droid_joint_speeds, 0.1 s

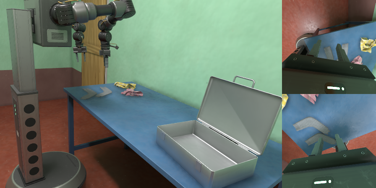R joints 103 9 -118 119 -62 -5 35, 430 -89 262, 8 2 -100, -32 -95 -4, 40. L joints 95 51 -114 127 -71 -18 46, 425 329 233, 14 3 -99, 87 -48 11, 50. Torso joints 881. Base. Camera -403 -1476 541, 63 72 -29, 77 -64 8

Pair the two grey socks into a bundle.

[-0.01, 0.01, 0.00, -0.03, 0.01, 0.01, -0.03, 0.64, -0.01, -0.01, 0.00, -0.04, 0.01, 0.01, -0.03, 0.55, 0.000, 0.010, 0.000, -0.19]
